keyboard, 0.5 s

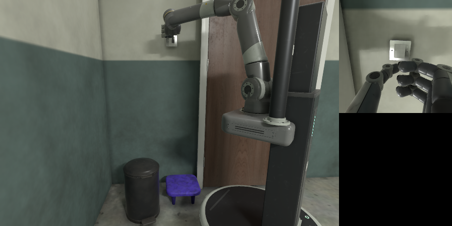R 28 -288 1446, 6 9 99, -100 0 6, 0, tips 0 0 176, 30 14 132, 0 14 132, -30 14 132. Camera 989, 0 21 98, 100 0 0

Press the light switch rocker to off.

> d2 f12 w60
